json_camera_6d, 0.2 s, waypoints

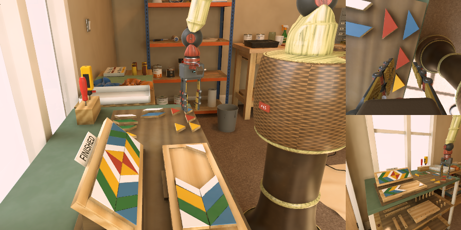R 77 -40 1099, 1 93 36, 94 -13 31, 46. Base. Camera 445, -1 -93 -37
{"arm": {"position": [0.077, -0.040, 1.099], "rotation": [-0.338, -0.331, 0.881, 0.941, -0.130, 0.312], "gripper": 0.046}, "base": [0.000, 0.000, 0.000]}

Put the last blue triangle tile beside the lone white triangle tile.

{"arm": {"position": [0.072, -0.062, 1.185], "rotation": [-0.138, -0.363, 0.921, 0.990, -0.062, 0.124], "gripper": 0.046}, "base": [0.000, 0.001, 0.000]}
